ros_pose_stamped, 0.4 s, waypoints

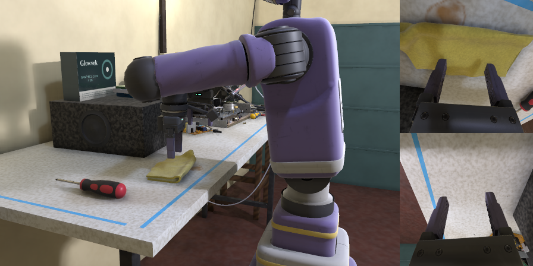R 335 -136 100, 0 0 -100, 99 15 0, 50. L 334 37 54, 0 0 -100, -16 99 0, 52. Camera -61 814 298, 38 -90 -22, -92 -39 0
right_pose: {position: {x: 0.3353, y: -0.1357, z: 0.1004}, orientation: {x: 0.654, y: 0.757, z: 0.001, w: 0.001}}
right_gripper: {position: 0.0503}
left_pose: {position: {x: 0.3336, y: 0.0365, z: 0.0543}, orientation: {x: 0.080, y: -0.997, z: -0.002, w: 0.000}}
left_gripper: {position: 0.0520}

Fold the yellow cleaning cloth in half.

left_pose: {position: {x: 0.3331, y: 0.0364, z: 0.0212}, orientation: {x: 0.080, y: -0.997, z: 0.001, w: -0.001}}
